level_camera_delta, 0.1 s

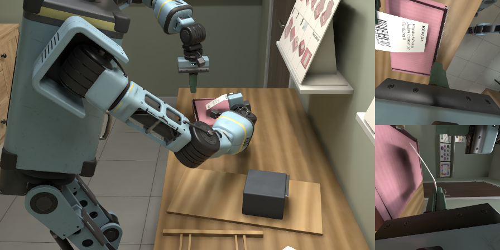R 153 629 1433, -8 0 100, -20 -98 -2, 0. L 13 618 1492, 0 100 0, -100 0 -8, 0. Base. Camera 770, -1 46 89, 100 1 0

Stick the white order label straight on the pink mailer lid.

R498513501500500500502 L517508488500500500503 B500500500
